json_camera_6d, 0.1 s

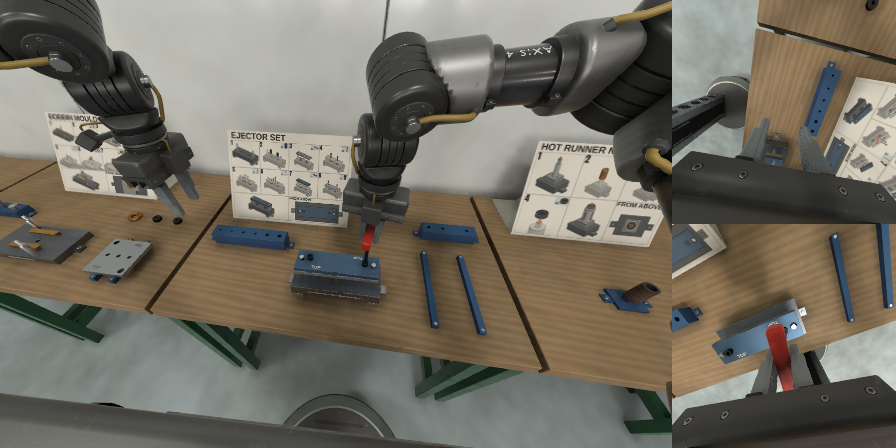R 70 24 471, 0 70 72, 95 22 -20, 18. L -308 -46 456, 0 70 71, 14 -71 69, 40. Base. Camera 580, 0 -70 -72
{"right": {"position": [0.070, 0.024, 0.471], "rotation": [0.298, -0.684, 0.666, 0.954, 0.217, -0.205], "gripper": 0.018}, "left": {"position": [-0.308, -0.046, 0.456], "rotation": [-0.989, -0.102, 0.103, 0.145, -0.708, 0.692], "gripper": 0.040}, "base": [0.000, 0.000, 0.000]}

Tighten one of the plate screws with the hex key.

{"right": {"position": [0.070, 0.025, 0.472], "rotation": [0.373, -0.664, 0.648, 0.928, 0.271, -0.256], "gripper": 0.000}, "left": {"position": [-0.308, -0.046, 0.456], "rotation": [-0.989, -0.102, 0.102, 0.145, -0.708, 0.692], "gripper": 0.040}, "base": [0.000, 0.000, 0.000]}
